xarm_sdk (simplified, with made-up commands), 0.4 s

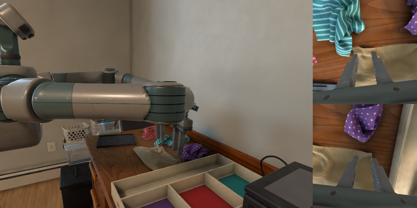R 652 -271 65, 1 7 -100, -13 -99 -7, 33. L 672 -97 65, 0 -9 -100, -3 -100 9, 33. Base. Camera 158 -876 423, 52 84 -18, 85 -52 2
right.set_servo_cartesian([652.0, -271.1, 64.6, -176.1, 0.1, -7.7])
right.set_gripper_position(220)
left.set_servo_cartesian([671.6, -97.4, 64.7, 174.6, 0.1, -1.8])
left.set_gripper_position(220)
base.move(0.0, 0.0, 0.0)

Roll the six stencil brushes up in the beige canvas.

right.set_servo_cartesian([662.3, -273.3, 44.1, -179.7, -0.1, -20.5])
left.set_servo_cartesian([683.7, -97.7, 46.4, 179.5, 0.1, -17.8])
